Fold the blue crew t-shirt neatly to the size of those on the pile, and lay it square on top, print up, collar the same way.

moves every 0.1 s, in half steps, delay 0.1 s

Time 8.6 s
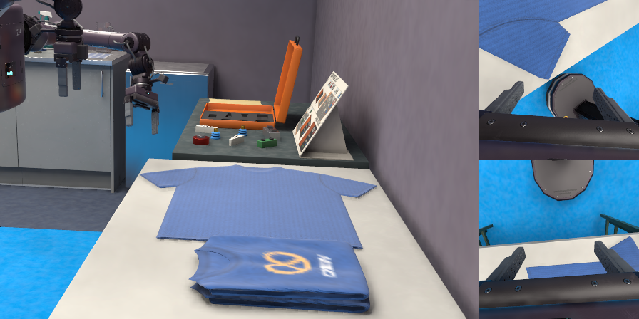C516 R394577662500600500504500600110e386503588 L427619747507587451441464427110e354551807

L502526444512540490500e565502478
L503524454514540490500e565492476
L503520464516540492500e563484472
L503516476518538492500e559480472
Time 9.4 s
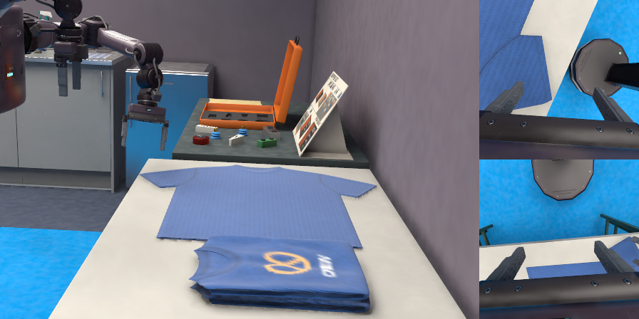C516 R394577661500600500504500600110e386503588 L431629731495596471405486471110e379545797

L510502516520524493500e531468473
L511498520518520494500e523468477
L511496522518518494500e521470477
L511494522516516496500e517474482
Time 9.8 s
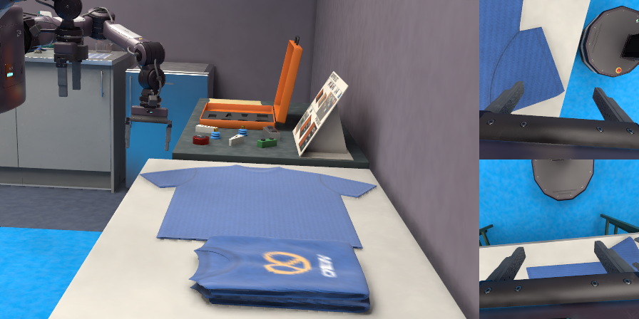C516 R394577661500600500504500600110e386503588 L434630736497599488401496490110e386536791

L508494518514514496500e515478482
L506494516512510496500e512484486
L504496512508506498500e510486488
L502496508504504498500
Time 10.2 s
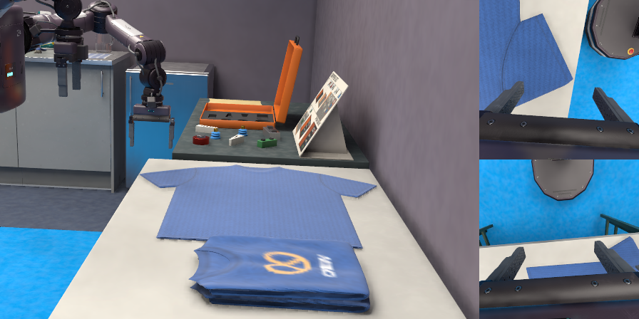C516 R394577661500600500504500600110e386503588 L436629740499600498400499499110e387533789

hold
L498498498502500500500
hold
hold
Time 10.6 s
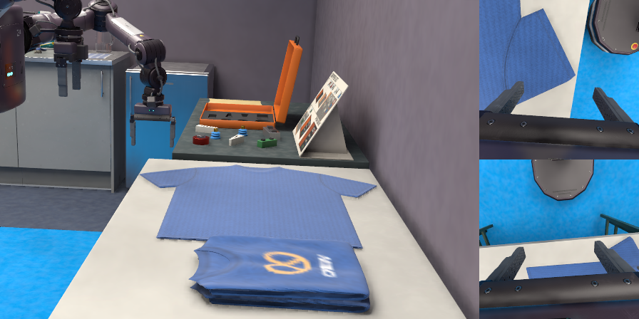C516 R394577662500600500504500600110e386503588 L437629741500600500400500500110e388531788

hold
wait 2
L496496498
hold
L496498498
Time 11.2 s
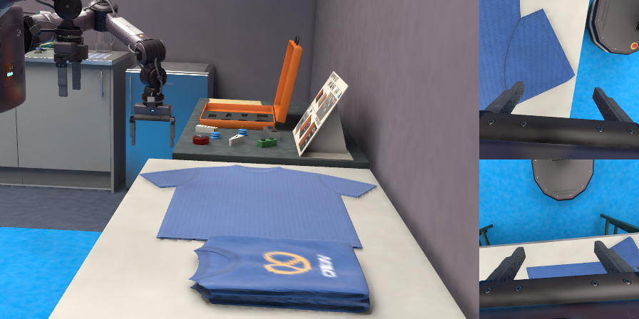C516 R394577661500600500504500600110e386503588 L436628741499600500400499500110e388531788

hold
hold
R512506488500512500460e492498492 L498500498500500500460
R529512477500524500460e484492484 L498504498500500500460
R539514471500528500460e478488485 L498504498500500500460
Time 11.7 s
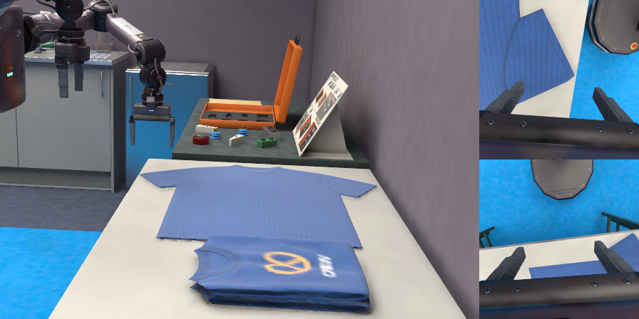C516 R396578660500600499510501599110e385503588 L436629741499600500400499500110e388531788

R543518469500530500500e476484487 L498506498500500500460
R547520467500530498465e478484491 L498506498500500500471
R551522465500528498500e482484495 L498506500
R553526463500528498500e486486498 L498508500
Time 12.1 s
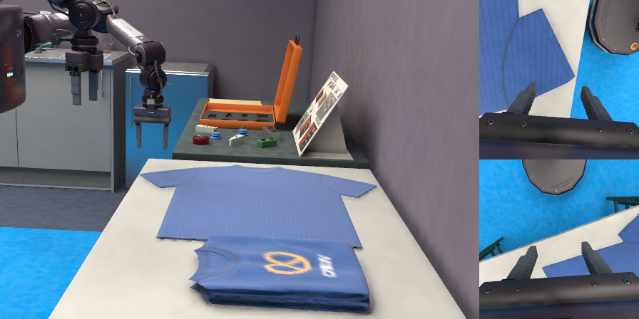C516 R407582653500600500532501595068e380500585 L436630740499600500400499500065e388532788

R557528460500528498500e496496500 L500508498
R561530460500528500500e510512498 L498508498
R563534458500528500500e520522497 L498510498
R565538456500528498500e522524497 L498510498
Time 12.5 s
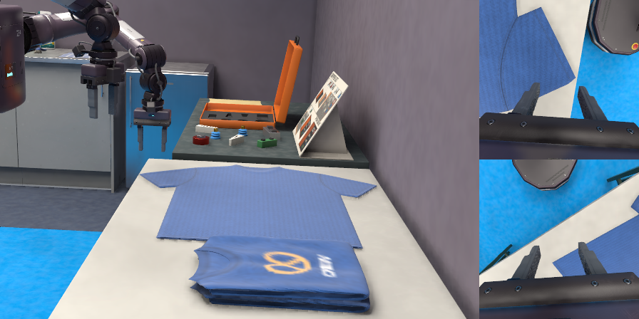C516 R420589644499600500552501585060e379499584 L436633740499600500400499500060e389533787

R565538456500528498500 L498508498
R565540456500528498500 L498510500
R565542454500528498500 L498510500
R565546454500528498500 L496510500
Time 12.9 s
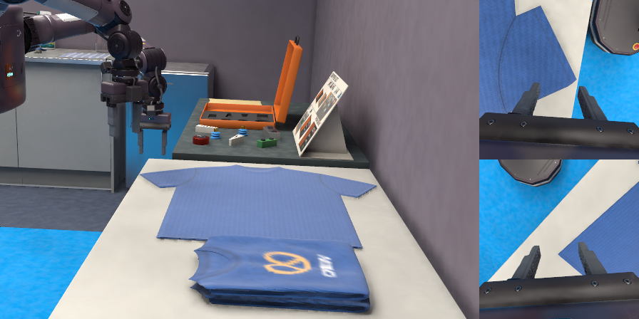C516 R435598634500600500570500572060e383505584 L436635740499600500400499500060e389534787

R563548456500528500500 L496510498
R561550460500528500500 L498510498
R559554462500530498500 L500510500
R555556464500530498500 L498510500
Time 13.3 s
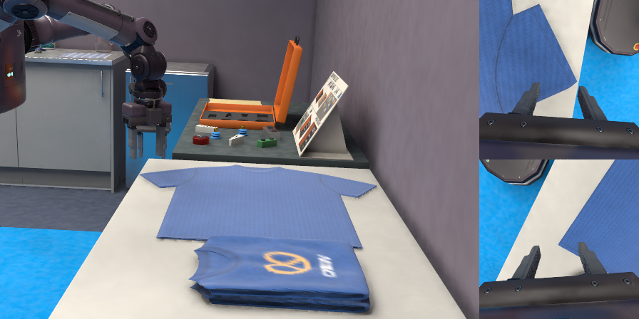C516 R449610624499600500584501554060e390512585 L436638740499600500400499500060e390535787

R549556467500528498500 L498510498
R543558471500528498500 L498508498
R537560475500528498500 L496508500
R529560479500528498500 L496508500
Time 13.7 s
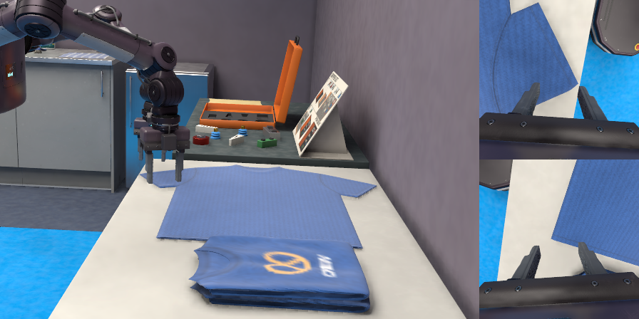C516 R460623617499600500594501534060e396521588 L436640740499600500400499500060e390536786

R524558483500528498500 L498508500
R518556488500528500500 L498506498
R512556492500528500500 L498506498
R506550494500528498500 L498504500
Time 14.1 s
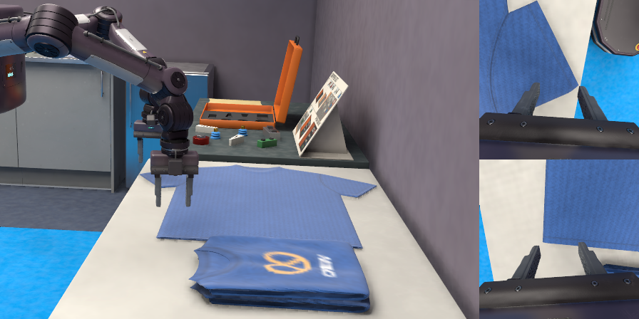C516 R466637614499600500599501513060e401532592 L436642740499600500400499500060e391537786

R500542496500526498500e508544506 L498504500
R498522498500516498500e504532502
R496506498 Le506498494
hold
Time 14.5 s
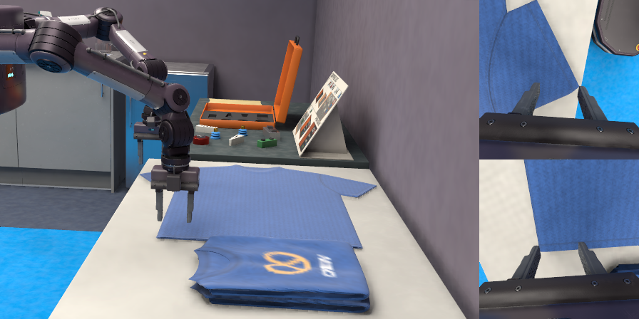C516 R466644613500600500600500497060e402540592 L436644740499600500400499500060e391538786

R498498500500500500500
hold
hold
hold
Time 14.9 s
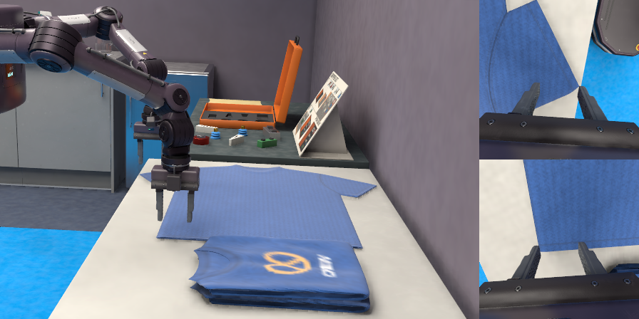C516 R466644613500600500600500497060e403540592 L436643740499600500400499500060e391537786

hold
R494496498
hold
hold
hold
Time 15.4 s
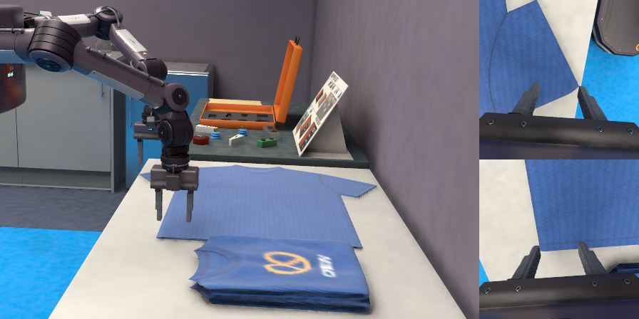C516 R466644613500600500600500497060e402539592 L436643740499600500400499500060e391537786

R496504500 L498504500
R494510500 L500510500
R492514498 L500514502
R492516498 L500514502500500498500
R492518500 L500516502
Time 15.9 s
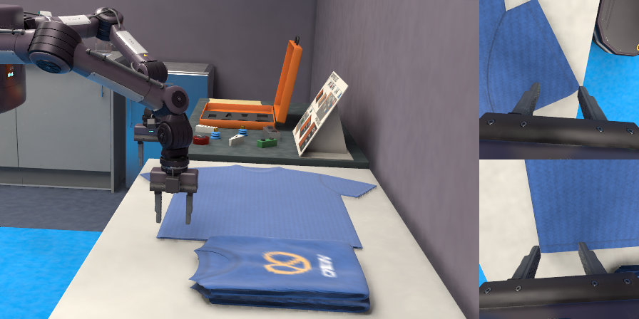C516 R465647613500600500600500497060e402541591 L437646740499600500400499500060e392539785

R494520500 L500518504
R494518500 L500518502
R494518500 L500516502
R494514500 L500512502
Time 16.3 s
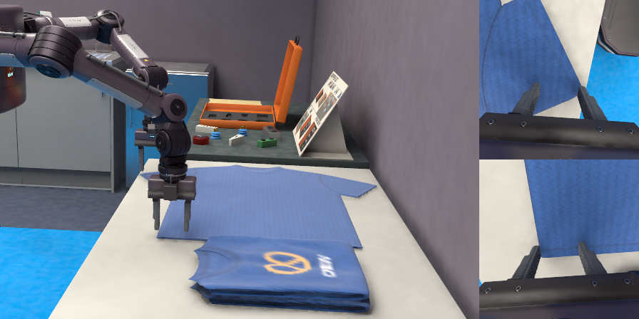C516 R464650613500600500600500497060e403543592 L437650741500600500400500500060e392541785

R496510498 L500510502
R496506498
hold
hold
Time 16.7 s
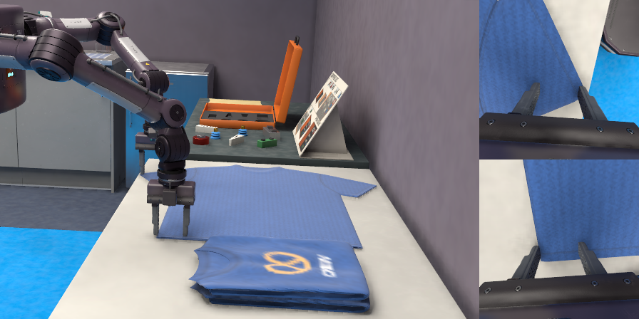C516 R464653613500600500600500497060e403544592 L438652742500600500400500500060e393542785

R498498500
hold
R498500500 L498502500
R500504500 L498504500
R502506500 L498504498
R502506500 L498504498
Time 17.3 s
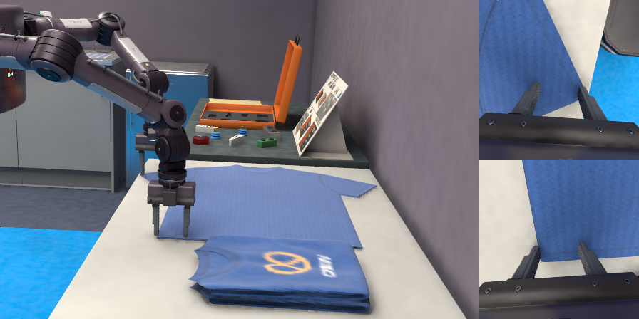C516 R464654613500600500600500497060e403545592 L438653741500600500400500500060e393542785

hold
L498504500
hold
hold
R498504498500500502497 L498502500500500500497
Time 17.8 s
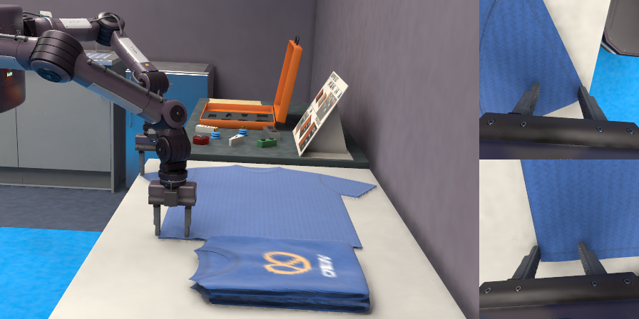C516 R465654614501600500600499497060e403545593 L438653741500600500400500500060e393542784

R498502498 L498500500
hold
R496502500
L498500500500500500497
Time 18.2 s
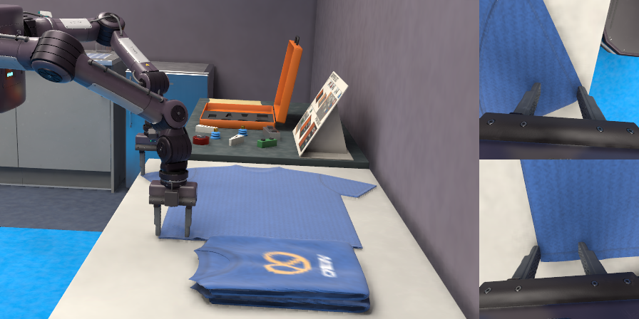C516 R465654614500600500600500497057e403545593 L438653741500600500400500500057e393542784

R494502500500500500497
L498500500500500500497
R496502498500500502497
R496502498 L496500500500500498497
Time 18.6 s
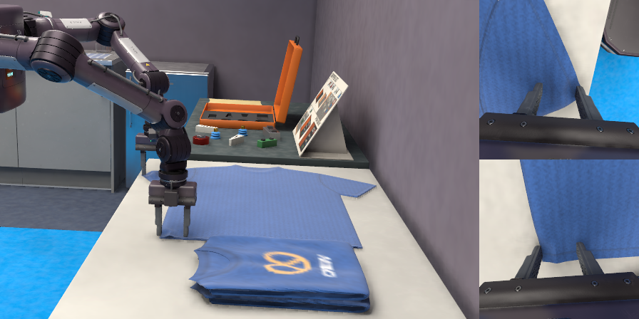C516 R465654614500600500600500497051e403545593 L438653741500600500400500500051e393542784

R496502498500500500497
L498500500500500500497
R494502500500500502497
L498500500500500500497
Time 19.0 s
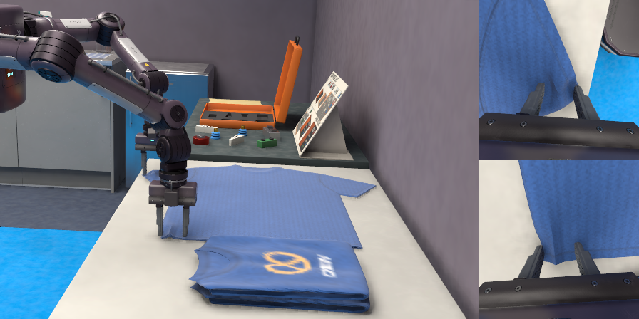C516 R465654614500600500600500497045e403545593 L437653741500600499400500500045e393542785

R496502498500500500497
L498500500500500500497
R494502498500500502497
L498500498502500500497
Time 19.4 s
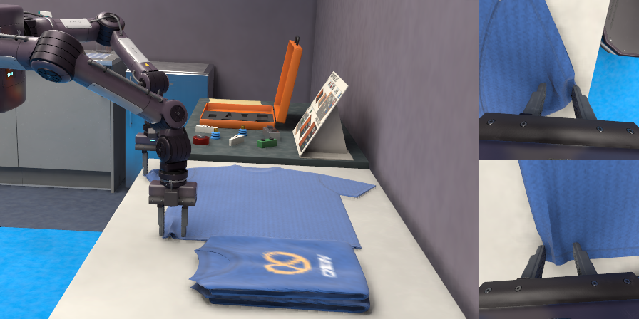C516 R465654614501600500600499497039e403545593 L437653741500600499400500500040e393542785

R496502500500500500497
L498500500500500500497
R496502498500500502497
L498500500500500500497
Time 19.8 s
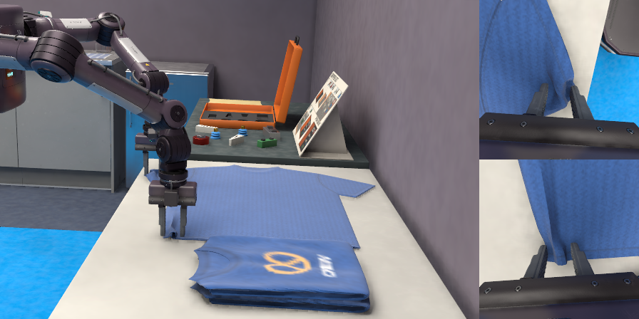C516 R465654614500600500600500497034e403545593 L437653741500600500400500500034e393542785

R494502500500500500497
L498500498500500500497
R496502498500500502497
R496502498 L498500498500500500497
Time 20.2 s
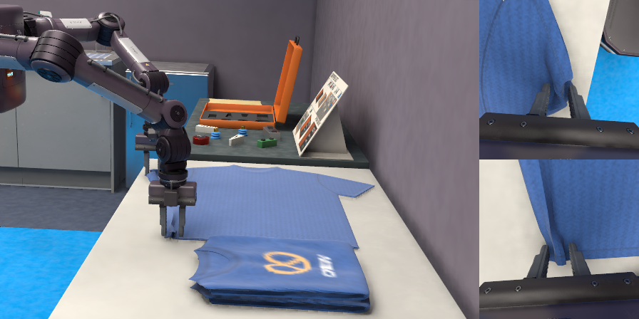C516 R465654614501600500600499497028e403545593 L437653741500600500400500500028e393542785

R496502498500500500497
L500500500500500500497
R496502498500500500497
L498500500500500498497
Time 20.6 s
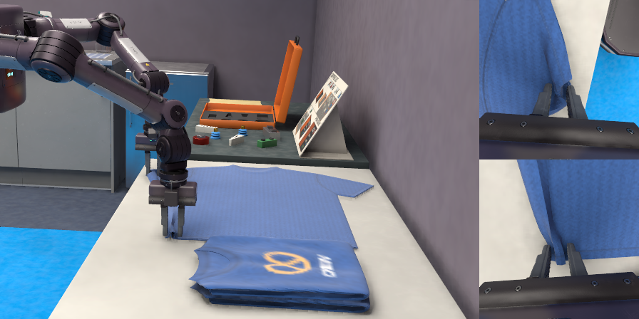C516 R465654614501600500600499497022e403545593 L437653741499600500400499500023e393542784

R496502498500500502497
L498500500500500500497
R494502500500500500497
L498500498500500500497
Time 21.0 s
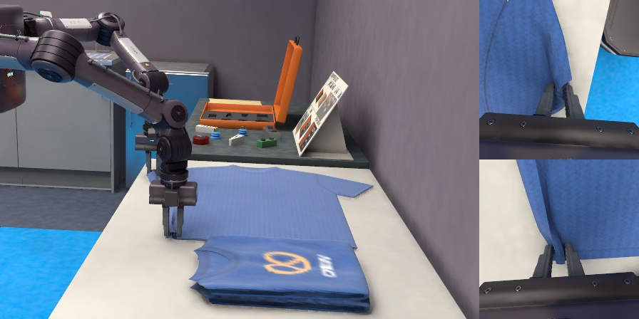C516 R465654614500600500600500497017e403545593 L438653741500600499400500500017e393542785

R496502498500500502497
R496502498 L498500500500500500497
R496502498500500500497
L498500500502500500497
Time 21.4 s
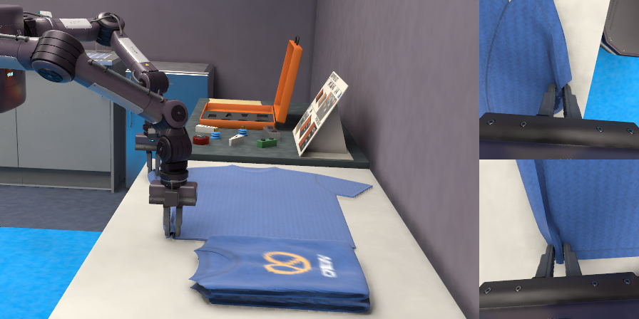C516 R465654614500600500600500497012e403545593 L438653741500600499400500500012e393542785

R496502498500500500497
L498500500500500500497
R496502500500500500497
hold
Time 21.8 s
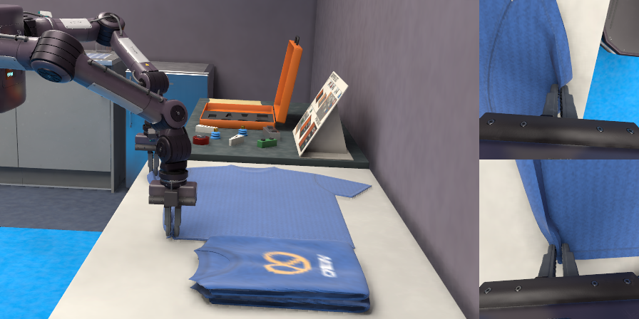C516 R465654614500600500600500497005e403545593 L437653741500600500400500500004e393542785

hold
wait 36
R488496498 L492492498
R480490499 L484486498
R474488499 L478484499
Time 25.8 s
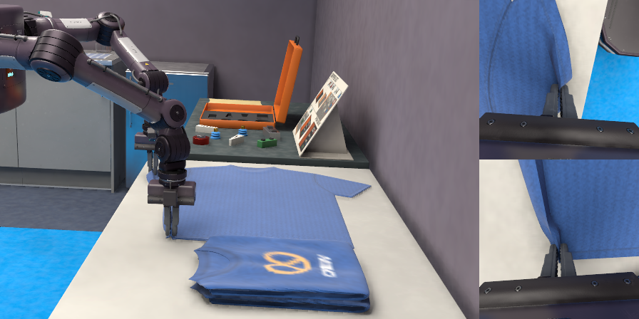C516 R464653614500600500600500497005e403545592 L437652741500600500400500500004e392542785

R470486499 L470484501
R466488499 L466486501e483506518
R462490499 L464490501
R460492499 L460494501
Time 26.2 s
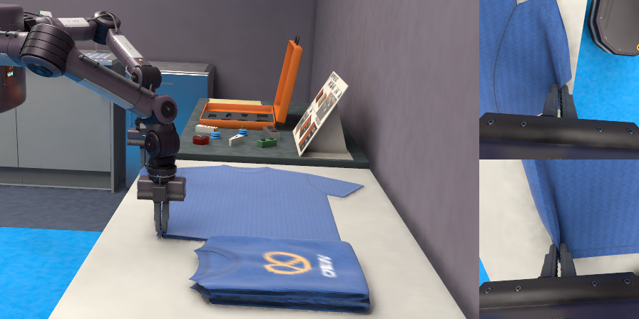C516 R457651614500600500600500497005e400541586 L430649741500600499400500500004e388542789

R460494499 L458494499
R458496499 L456494499
R456496499 L456494501
R456496501 L454496501
